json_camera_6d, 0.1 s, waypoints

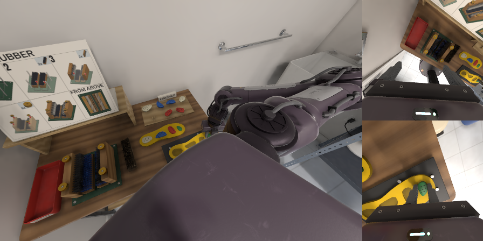R 160 84 692, 0 58 81, 100 -3 3, 24. L -507 81 220, 0 58 81, 66 -61 44, 110. Base. Head -49 54. Camera 1448, 0 -58 -82
{"right": {"position": [0.160, 0.084, 0.692], "rotation": [-0.045, -0.813, 0.581, 0.999, -0.034, 0.029], "gripper": 0.024}, "left": {"position": [-0.507, 0.081, 0.220], "rotation": [-0.752, -0.537, 0.382, 0.660, -0.612, 0.436], "gripper": 0.110}, "base": [0.000, 0.000, 0.000], "head": [-0.851, 0.951]}

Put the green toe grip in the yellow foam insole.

{"right": {"position": [0.161, 0.084, 0.692], "rotation": [-0.054, -0.813, 0.579, 0.999, -0.041, 0.035], "gripper": 0.018}, "left": {"position": [-0.507, 0.081, 0.220], "rotation": [-0.752, -0.538, 0.382, 0.660, -0.613, 0.435], "gripper": 0.110}, "base": [0.000, 0.000, 0.000], "head": [-0.845, 0.949]}
